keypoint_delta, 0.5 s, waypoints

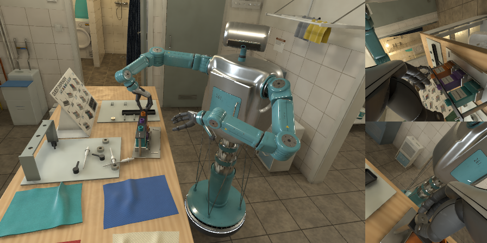R -176 594 1173, 0 100 0, 98 0 22, 16, tips 14 30 124, 24 61 125, 5 61 125. L 8 540 914, -88 47 -3, 5 2 -100, 59, tips 15 -10 125, 24 -84 126, 7 -84 126. Base. Camera 740, 4 49 87, 100 -8 0

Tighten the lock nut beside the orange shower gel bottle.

R500500500517500517485500483t504524491i498487496m500489495 L500500500500499495500499504t500500500i500500500m500500500 B500500500
